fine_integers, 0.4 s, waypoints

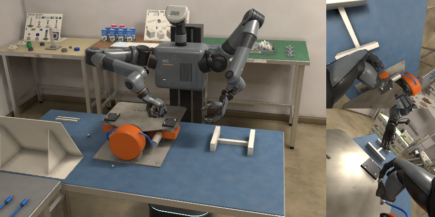R 477 -17 153, 7 3 -100, -14 99 2, 2, tips 17 33 107, 25 57 108, 6 45 64, -13 42 57. L 416 209 172, 49 -86 -14, -15 -24 96, 34, tips 17 -22 124, 26 -72 125, 6 -72 124, -15 -72 121. Base. Camera 2114 516 990, -87 -27 -41, -28 96 -3
47723,-1670,15289,-2158,30654,319,158,1700,3275,10685,2483,5667,10846,560,4500,6366,-1348,4214,5689,41606,20932,17156,17318,2259,5687,3376,1700,-2172,12389,2578,-7179,12502,560,-7217,12433,-1482,-7206,12119,0,0,0

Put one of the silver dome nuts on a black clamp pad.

46217,1184,13433,-4213,31246,-220,0,1833,3823,10490,2485,5084,10533,560,4502,6356,-1325,4134,5732,41602,20945,17148,17316,2253,5681,3409,1687,-2250,12305,2587,-7172,12504,560,-7225,12430,-1495,-7216,12119,19,-1,0
